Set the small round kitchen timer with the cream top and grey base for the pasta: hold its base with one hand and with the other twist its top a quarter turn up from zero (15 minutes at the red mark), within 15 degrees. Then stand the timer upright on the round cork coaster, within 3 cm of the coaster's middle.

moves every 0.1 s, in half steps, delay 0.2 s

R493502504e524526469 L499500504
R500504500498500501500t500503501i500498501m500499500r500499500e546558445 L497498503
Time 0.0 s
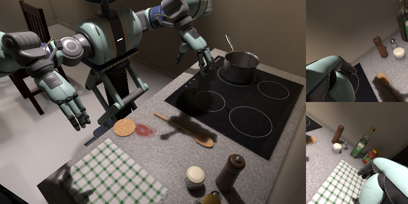C544 R438598341502600501574500433096t515488623i521606624m504606625r487607622e341579374 L531591390500600499425501566096t515512623i521394624m504394625r487393622e549564479

R514508494498506499500t500508502i500496501m500498500r500498500
R538516484501512498500t500501500i500499500m500499500e617624395
R560522480500514500500m500499500e651630390
R577526479500514500500t500498499i500501500m500498500r500499500e660608410
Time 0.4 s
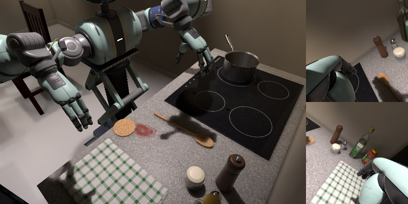C544 R441598340502600500572499431096t515493624i521602625m504605625r487605622e345584369 L531591391500600499425501566096t515512623i521394624m504394625r487393622e549564480

R590524479499516502500r500499500e649560434
R596522478499520502500t500501501i500498501m500498500r500498500e633530452
R596522478498520499500e618510466
R595528476498520499500t500502501i500498501m500498500r500498500e609512476
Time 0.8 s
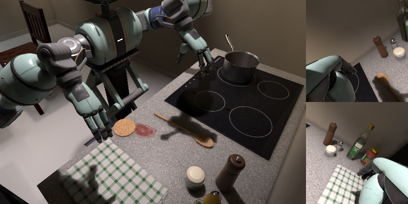C544 R459604335501600501563500423096t515491624i521604625m504603625r488604622e370603352 L532591390500600499425501566096t515512623i521394624m504394625r487393622e549564480

R593530473498518499500t500505501i500499500m500499500
R596530472498518499500t500501500i500501499r500499500
R596530472498520499500t500501500i500499500m500498500r500498500
R593530473498520499500t500503501i500497501r500497500
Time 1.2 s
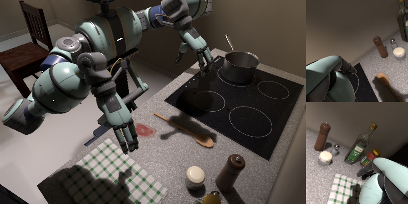C544 R480609329501600501552500414092t515494625i521601626m504602625r488602622e391605347 L531591391500600499425501566096t515512623i521394624m504394625r487393622e549564480

R593532475498520499500t499500500i500498500m500499500r500499500
R593534475498520499500t500502500i500497500m500497500r500498500
R593536473498520499500t500505501i500498501
R591538473498518499500t500498499i500501500m500499500r500499500e603496526
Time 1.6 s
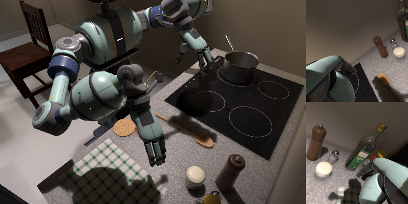C544 R500616323501600501538501408089t515495625i521599626m504600625r488600622e412607347 L531591391500600499425501566096t515512623i521394624m504394625r487393622e549564480

R589544474498518499500t500499500i500500499m500499500r500499500e603494533
R585546475496520499500t500509501i500494500m500496500e601494540
R573548480496520499500t501524502i500488501m500493500
R555548485498518499500t500497499i500503499m500501500
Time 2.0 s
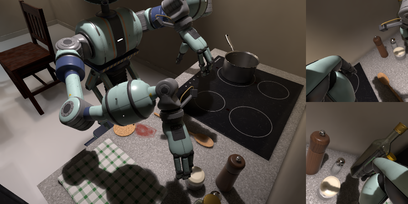C544 R520625318500600501525501403087t515496625i521597626m504598625r488598622e432607351 L532591391500600499425501566096t515512623i521394624m504394625r487393622e549564480

R530540490499514498500t500491498i500504499m500503500
R510528495499510498500
hold
R496502501498502499500
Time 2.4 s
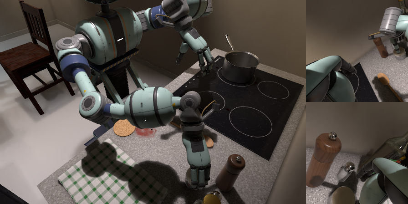C544 R531634315500600501513501401083t515499625i521597626m504597625r488598622e446607358 L532591391500600499425501566096t515512623i521394624m504394625r487393622e549564480

hold
hold
hold
hold
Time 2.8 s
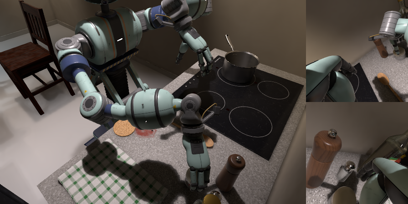C544 R531635314500600500511500401085t515497624i521597626m504597625r488598622e446608359 L531591391500600499425501566096t515512623i521394624m504394625r487393622e549564480

R494496505
hold
hold
hold
R501514504
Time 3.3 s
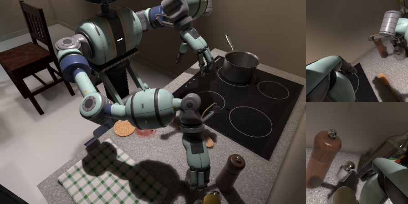C544 R531635314500600500511500401085t515497624i521597626m504597625r488598622e446608358 L531591391500600499425501566096t515512623i521394624m504394625r487393622e549564480

R504532507t500502500i500499500m500498500r500498500
R504544507t500505500i500495500m500495500r500495500
R502544507t500509501i500495501m500497500r500494500
R499532504t499500500i500500499m500499500r500499500
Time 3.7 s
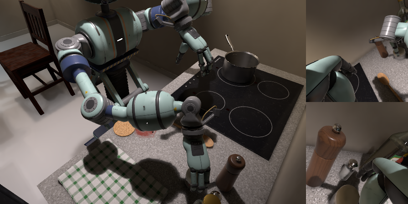C544 R532640315500600500511500401083t515498624i521596626m504596625r488597622e447609359 L531591391500600499425501566096t515512623i521394624m504394625r487393622e549564480

R497518503t500501500i500499500m500497500r500498500
R495508503t500503499i500496499m500494500r500495500
Rt500508499i500491500m500490500r500491500
Rt500510500i500489500m500489500r500490500
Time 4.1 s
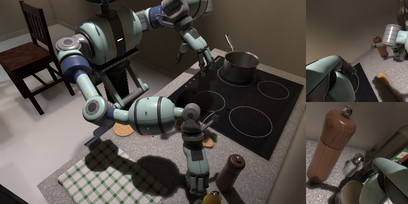C544 R533646315500600500512500401076t515502625i521593625m504592625r488593622e447613360 L531591391500600499425501566096t515512623i521394624m504394625r487393622e549564480

Rt500510500i500489500m500494500r500494500
Rt501517499i500491500m500497500r500496500
Rt502534493i500484498m500493498
Rt504547486i499476495m500488497
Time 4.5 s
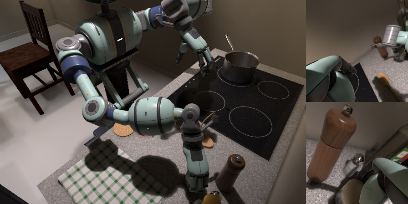C544 R533646315500600500512500401057t515510624i521582625m504582625r488582622e447613360 L531591391500600499425501566096t515512623i521394624m504394625r487393622e549564480

Rt504544487i499475495m500487497
R496496505t504543486i499471494m501482496r500497500 L498500501r500501500
R496486505t504539489i499473495m501483497r500495500 L496502501496502505500t500495501i500503501m500502500
R493472508501498498500t503534491i499477496m501485497 L492508500491502510500t500499500i500501500m500501500r500501500
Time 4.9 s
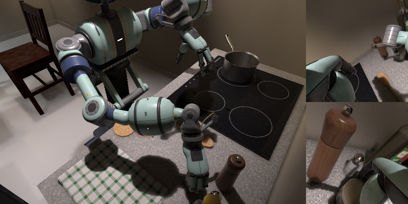C544 R533646315500600500512500401054t515514624i521583625m503583625r488581622e447613360 L531591391500600499425501566096t515512623i521394624m504394625r487393622e549564480

R486452519502492494500t502528494i499481497m500489498 L486516498485504514500t500495501i500504501m500503500r500502500
R476438531501486490500t502522496i499484498m500491499 L481522494482506518500t500500501i500501500r500503500
R465436540500478485500t501518497i499487499m500492499e457498477 L477526493481508522500r500502500
R458444550501470482500t501515498i499489499m501493499e439508474 L476528491481508522500t500499500i500501500m500502500r500502500
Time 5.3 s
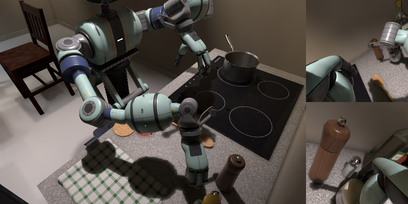C544 R531640317503600500515500401054t515513624i522583625m504583625r488576622e444613358 L530594389492599492426500568096t515508624i521397625m504396625r488395622e551567481

R452454557504468480500t501515498i499488499m501492499e434516476 L476530491481506522500t500499500
R450462562504468478500t502520497i499485498m501491498e432522482 L478530491481506522500t500498500i500502500
R450466564504466478500t502528495i499482498m501489498e431522486 L478528489481506522500t500498501i500502501r500502500
R449468566502466478500t502531493i499480497m501488497e432520490 L478528489481508522500t500492502i500505501m500502500r500503500
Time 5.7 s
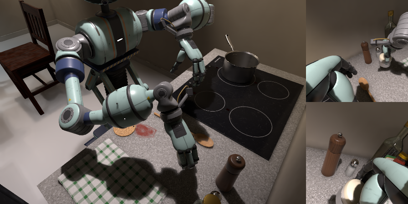C544 R523629328516599503535497407055t515512624i521582625m504582625r488576622e429614352 L524600386476595479430498572094t515508624i521399625m504398625r488398622e556576485

R447474566502466480500t502532493m500489498e431522494 L476532491481508522500t500499500i500502500m500503500
R447474566504466478500t503531493i499481497e430520498 L476530491479506523500t500497500i500503500m500502500r500503500
R447478568504466478500t503530494e431516500 L476530489479506523500t500485501i500509501m500506500
R449480568504466478500 L478528489481506522500t500501499i500499500m500502500r500501500
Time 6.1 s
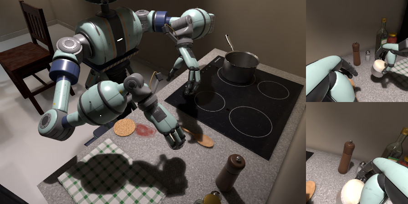C544 R513623342530595509556490418054t515513624i521582625m504582625r488576622e411618349 L520606383460586468435497576086t515503625i521403626m504400625r488400622e559587488

R449484566504466480500t502527495i499483498m501490498 L476528489481508522500t500495500i500503500m500503500
R448484564504468478500t502526495i499484498 L476528489481506522500t500509498i500495499m500499500
R451486561502468478500t502524496i499485498 L476528489481506522500m500499500
R456488556502468478500m501491498 L478524489481506522500
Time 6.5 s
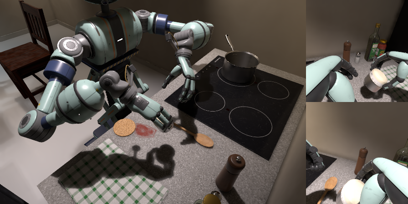C544 R503620356540589520573482434055t515512624i521582625m503582625r488576622e393621350 L515612380445573459439498579078t515498625i521406626m504404625r488402622e560600491

R467490540503472482500t502523496 L483516493484506518500
R479494523504480487500 L490510497488504511500
R488496511m501491499 L494504500494502507500
R494498505t502525496i499484498
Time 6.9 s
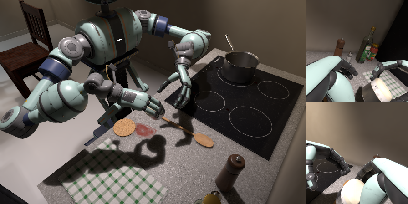C544 R495618366547583530582472450055t515512624i521582625m504582625r488576622e377619353 L511616377434559454443500582086t515504624i521403626m504403625r488402622e560612493

Rt502526496
Rt502526495m501490498
hold
Rt502527495
Ri499483498 L495498503
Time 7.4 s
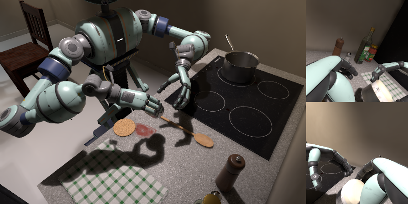C544 R495618367548582532583471452055t515512624i521582625m504582625r488576622e374619354 L511616377433557453443500582086t515504624i521403626m504403625r488402622e559614494

L493498502
hold
L495498503
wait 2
L478508491498500499500
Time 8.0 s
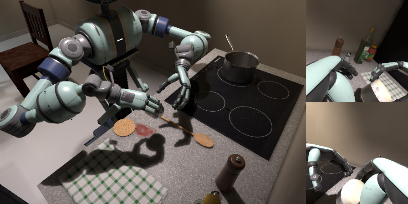C544 R495618367548582532583471452055t515512624i521582626m504582625r488576622e374619354 L510616377433557453443500582086t515504624i521403626m504403625r488402622e559614494

L459518477496502501500t500497500i500501500m500502500r500502500
L449528468t500495500i500504500m500505500r500505500
L451528469496502501500t500494500i500506500m500506500r500507500
L463522478t500492500i500508500m500508500r500508500
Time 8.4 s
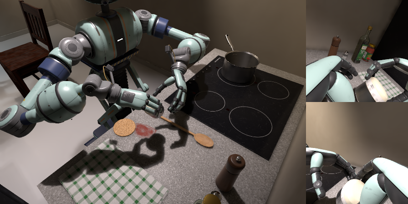C544 R495618367548582532583471452055t515512624i521582626m504582625r488576622e374619354 L505619374432556453444501583083t515502624i521404626m504404625r488403622e558616491

L476516489t500491500i500509500m500509500r500509500
L487506496t500489500i500510500m500511500r500510500
Lt500495500i500504500m500505500r500505500
Lt500496500i500499500m500499500r500505500
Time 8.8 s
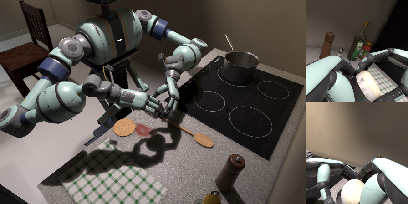C544 R495618367548582532583471452055t515512624i521582626m504582625r488576622e374619354 L499624369431555453445502583064t515492624i521414626m504414625r488413621e554621484

Lt500491500i500504500m500502500r500504500
Lt501473496i500515499m500509499r500503500
Lt503458488i499526495m500515497
R498498501507510504500 Lt504457487i499527495m500516497
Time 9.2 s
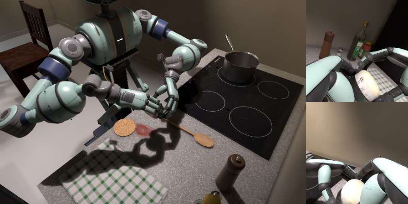C544 R495618367548582532583471451055t515512624i521582626m504582625r488576622e374619354 L498624369431555453444502583057t515488624i521415626m504415625r488420622e554621484

R498498501516526511500 Lt504460488m500517497r500501500
R498498501528548519500 Lt503466491i500522496m501515497r500503500
R498498501536564525500 Lt502473494i500518498m501511498
R498498501540572528500 L499498504t501480497i500513499m501508499
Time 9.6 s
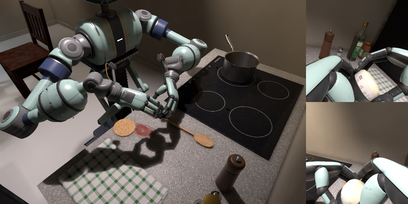C544 R495618367547582533577480439055t515512624i521582626m504582625r488576622e376619353 L498624369431555453444502583054t515486624i520417625m503416625r488421622e554621484

R498498499541574531500 Lt500486498i500510499m500507499
R498498499543574531500e610486487 Lt500490499i500508500m500506500
R498498499543572531500e588454484 Lt499493499i500506499m500505499
R498498499541572531500e567428484 Lt500490499i500508499m500506499
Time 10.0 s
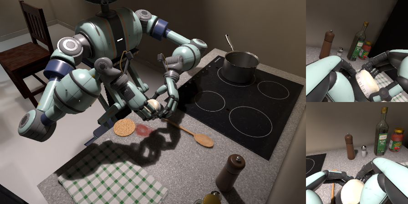C544 R495618367548581533535516408055t515512624i522582626m504582625r488576622e394620349 L499624369431555453444502583056t516487624i521416625m504416625r488423622e554621484

R496498499540570528500e551424488 Lt500484498i500511499m500507499
R496496499531556522500e537440494 Lt500477497i500515499m501509499
R496498499523538515500e531464501 Lt500477496
R496498499512520508500
